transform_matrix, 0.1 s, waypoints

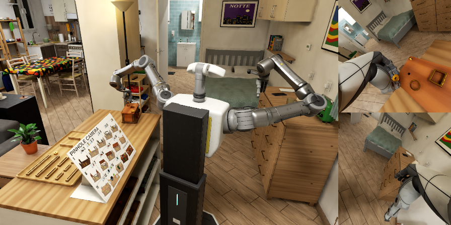R 546 -237 327, 0 0 -100, 100 0 0, 104, tips 9 -10 133, 25 112 135, 7 113 135, -11 113 131. L 376 778 118, 0 0 -100, -100 4 0, 16, tips 16 -35 134, 25 -67 135, 7 -67 135, -11 -47 60. Base. Camera -930 -368 808, 79 44 -42, 49 -87 0
right matrix: 0.000 1.000 -0.002 0.546 1.000 0.000 -0.001 -0.237 -0.001 -0.002 -1.000 0.327; gripper: 0.104; thumb: 0.009 -0.010 0.133; index: 0.025 0.112 0.135; middle: 0.007 0.113 0.135; ring: -0.011 0.113 0.131
left matrix: -0.036 -0.999 0.001 0.376 -0.999 0.036 0.004 0.778 -0.004 -0.001 -1.000 0.118; gripper: 0.016; thumb: 0.016 -0.035 0.134; index: 0.025 -0.067 0.135; middle: 0.007 -0.067 0.135; ring: -0.011 -0.047 0.060
base: 0.000 0.000 0.000

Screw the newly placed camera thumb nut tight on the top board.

right matrix: 0.000 1.000 -0.001 0.547 1.000 0.000 0.000 -0.238 0.000 -0.001 -1.000 0.327
left matrix: -0.030 -1.000 0.002 0.375 -1.000 0.030 -0.001 0.778 0.001 -0.002 -1.000 0.118; gripper: 0.002; thumb: 0.015 -0.041 0.132; index: 0.025 -0.064 0.134; middle: 0.007 -0.062 0.133; ring: -0.011 -0.046 0.060
